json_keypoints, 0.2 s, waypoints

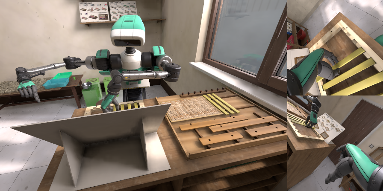R 413 -557 112, 38 30 -88, 69 54 48, 72, tips 15 -12 123, 15 105 124, 6 44 74, -10 40 66, -21 39 60. L 511 -112 42, -1 30 -96, -9 95 29, 15, tips 16 -32 124, 24 -62 125, 6 -62 125, -10 -43 56, -22 -41 51. Base. Camera 1102 19 476, -87 5 -49, 9 100 -4
{"right": {"points": [367.0, -592.3, 216.6, 381.2, -581.4, 89.4, 444.4, -531.9, 133.8], "thumb": [15.2, -12.3, 123.0], "index": [15.0, 105.5, 123.6], "middle": [6.2, 43.6, 74.4], "ring": [-10.0, 40.2, 66.2], "little": [-21.2, 39.1, 59.6]}, "left": {"points": [512.1, -147.6, 156.2, 509.6, -95.6, 46.6, 512.8, -128.7, 36.4], "thumb": [16.0, -32.0, 123.6], "index": [23.6, -61.9, 124.9], "middle": [5.9, -61.6, 124.8], "ring": [-10.3, -43.4, 56.0], "little": [-21.9, -41.5, 51.0]}, "base": [0.0, 0.0, 0.000]}

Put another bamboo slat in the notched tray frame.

{"right": {"points": [367.0, -592.0, 216.8, 381.2, -581.1, 89.6, 444.4, -531.6, 133.9], "thumb": [14.9, -11.9, 123.1], "index": [14.8, 105.7, 124.1], "middle": [6.2, 43.6, 74.3], "ring": [-10.1, 40.3, 66.0], "little": [-20.6, 39.3, 60.1]}, "left": {"points": [509.5, -144.4, 153.1, 508.4, -100.7, 40.9, 510.1, -119.8, 35.2], "thumb": [18.0, -49.9, 117.6], "index": [21.7, -51.8, 121.8], "middle": [5.5, -53.6, 121.7], "ring": [-10.8, -43.7, 55.4], "little": [-21.4, -41.4, 51.1]}, "base": [0.0, -0.2, 0.000]}
